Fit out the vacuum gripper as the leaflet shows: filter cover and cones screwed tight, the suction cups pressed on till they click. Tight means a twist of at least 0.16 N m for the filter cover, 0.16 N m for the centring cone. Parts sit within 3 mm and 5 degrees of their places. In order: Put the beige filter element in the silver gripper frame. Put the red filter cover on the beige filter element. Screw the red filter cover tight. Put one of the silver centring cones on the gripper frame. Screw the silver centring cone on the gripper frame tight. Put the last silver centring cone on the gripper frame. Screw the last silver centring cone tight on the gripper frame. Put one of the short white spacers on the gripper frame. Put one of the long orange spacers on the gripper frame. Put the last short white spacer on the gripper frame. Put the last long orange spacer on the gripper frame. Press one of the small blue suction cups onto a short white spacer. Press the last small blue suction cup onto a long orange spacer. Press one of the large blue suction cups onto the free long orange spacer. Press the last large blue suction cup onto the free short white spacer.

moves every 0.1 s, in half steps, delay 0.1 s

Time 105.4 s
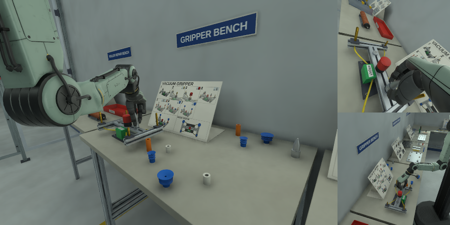C515 R458564444498600495518505598018t519536648i531573650m508572648r487551567e440511328

R500502500500554500500
R500502500500556498500
R500502500500558498500
R500502500498562500500
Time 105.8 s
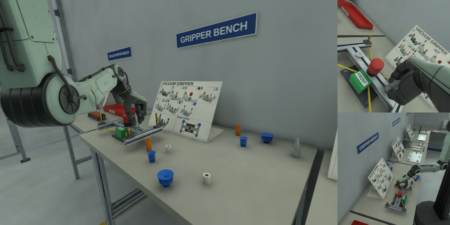C515 R458564443496600497557504582018t518536648i531573650m508572649r487551567e439511331

R500502500498564500500
R500502500498564500500
R500502500498564500500
R500502500498566500500
